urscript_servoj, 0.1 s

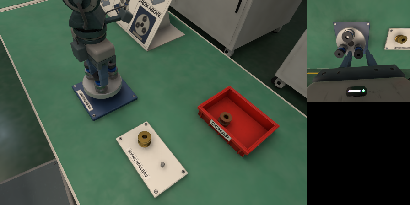R joints -46 29 -58 116 32 53 140, 486 -1 116, -2 1 -100, 20 -98 -1, 42. Torso joints 479. Base. Camera 398 -412 528, 33 51 -79, 87 -48 5
servoj([-0.8048, 0.5103, -1.0107, 2.0315, 0.5509, 0.9216, 2.4350])
rq_move(159)
set_torso([0.479])
set_base([0.000, 0.000, 0.0000])

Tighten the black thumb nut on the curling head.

servoj([-0.7620, 0.4794, -0.9424, 2.0307, 0.4949, 0.8994, 2.2128])
set_base([0.000, 0.000, 0.0001])
